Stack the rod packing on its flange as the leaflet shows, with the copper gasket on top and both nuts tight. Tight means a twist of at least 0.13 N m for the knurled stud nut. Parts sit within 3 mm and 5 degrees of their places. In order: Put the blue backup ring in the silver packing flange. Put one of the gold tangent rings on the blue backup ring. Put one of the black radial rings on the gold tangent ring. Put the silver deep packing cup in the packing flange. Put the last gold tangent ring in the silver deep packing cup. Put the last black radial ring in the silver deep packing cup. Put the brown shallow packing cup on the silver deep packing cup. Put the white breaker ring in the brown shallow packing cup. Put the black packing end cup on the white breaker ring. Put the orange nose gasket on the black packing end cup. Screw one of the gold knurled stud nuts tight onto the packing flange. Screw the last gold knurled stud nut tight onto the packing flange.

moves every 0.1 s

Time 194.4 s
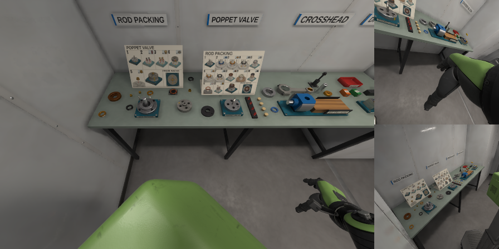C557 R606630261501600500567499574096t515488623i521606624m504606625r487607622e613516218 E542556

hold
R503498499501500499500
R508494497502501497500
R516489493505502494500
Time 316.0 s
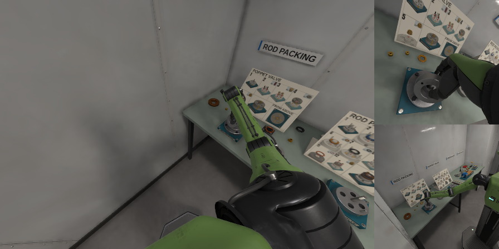C549 R579640390501600499595499531049t515515624i521579626m504579625r488580622e572607310 E474549

R500500500500499500500t500506500i500495500m500495500r500495500
R500501500i500495500m500495500r500495500
Rt500505500i500494500m500495500r500495500
Rt500504500i500494500m500495500r500495500
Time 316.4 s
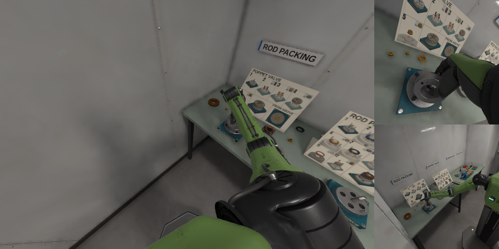C549 R579640390501600499595499531037t515521624i521573626m504573625r488574622e572607310 E474549

R498500499t500504500i500494500m500495500r500495500
R496500499500499500500t500504500i500494500m500495500r500495500
R495500499500498500500t500504500i500494500m500495500r500495500
R496499499t500505500i500494500m500495500r500495500
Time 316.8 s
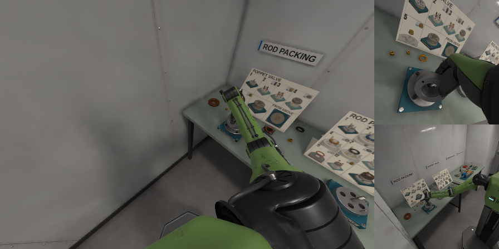C549 R578640390501600499595499533025t515526625i521565626m504567625r488567622e572608309 E474549

R497499499t500505500i500498500m500495500r500495500
Rt500505500m500495500r500495500
Rt500505500m500495500r500495500
R500500500t500502500i500497500m499500500r500499500
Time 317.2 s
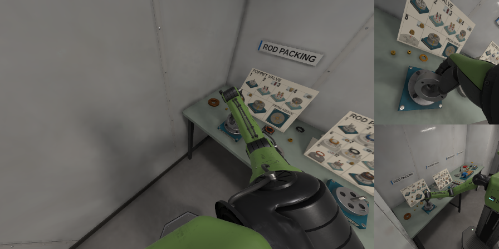C549 R577640390501600499594499533017t515530625i521563626m504562626r488562622e572608309 E474549

Rt501507498i500494499m500499499r500498499
Rt501512496i500492497m500498498r500497499
Rt502518494i500489496m501495498
Rt503526489i499484494m500492497r500495498
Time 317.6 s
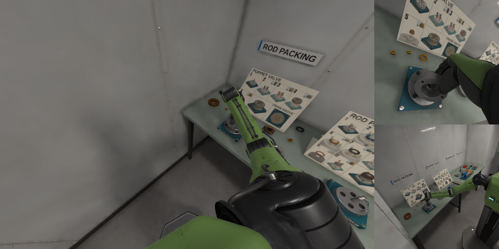C549 R577641390501600499594499533014t515533624i521561625m504562625r487562622e572608309 E474549

Rt503529487i499481493m500491496r501494498
Rt503529487i499480492m500490496
Rt502527488i499479492
Rr500494498
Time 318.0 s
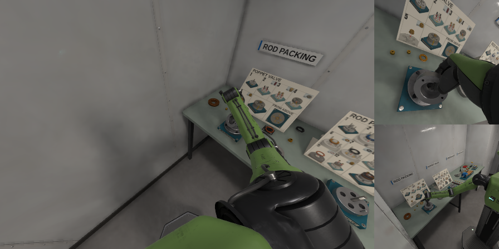C549 R578641389501600499594499533009t516536623i522561625m504560625r488560622e572608309 E474549

hold
hold
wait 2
R497496500
R496495500t501526488
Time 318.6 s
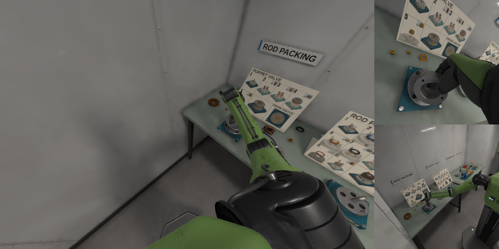C549 R578641389501600499594499533009t516536623i522560625m504559625r487559621e572608308 E474549

hold
hold
hold
R498495500
R498494500
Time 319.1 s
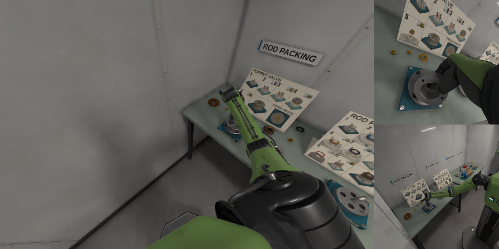C549 R577641389501600499594499533009t516536623i522560625m504559625r487559621e572608308 E474549

R497493500t500526489r501494498
R497492500
R497491500
R497491500
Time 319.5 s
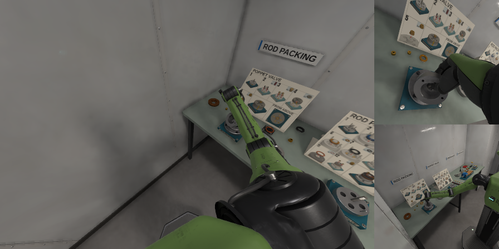C549 R577639389501600499594499533009t516536623i522560625m504559625r488559622e572608309 E474549

R497492500
R497493499
R497490499
R497491499500500501500
